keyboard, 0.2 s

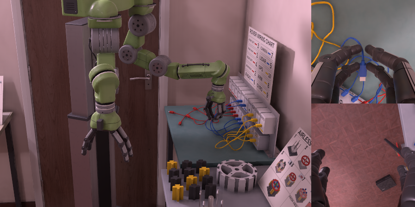R -153 621 1141, 0 100 0, 96 0 -29, 126, tips 18 -74 147, 18 74 147, -18 74 147, -18 -74 147. L 300 793 1834, -6 100 1, -77 -6 63, 4, tips 19 10 146, 18 -10 147, -18 -13 147, -18 13 147. Base. Camera 918, 0 37 93, 100 -1 0

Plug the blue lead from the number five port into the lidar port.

L> d12 r8 w6 e8
